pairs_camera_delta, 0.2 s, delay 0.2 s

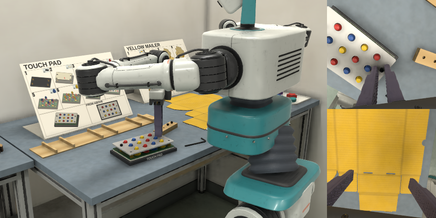R 261 -88 1606, 0 95 30, 61 24 -76, 126. L -17 81 1329, 0 95 30, 9 -30 95, 15. Base. Camera 1354, 0 -95 -30

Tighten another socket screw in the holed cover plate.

L: position x=+0 y=+0 z=+0 rotation rx=-0.4 ry=-48.6 rz=-15.3 | base forward=+0 left=+0 turn_left=+0.0
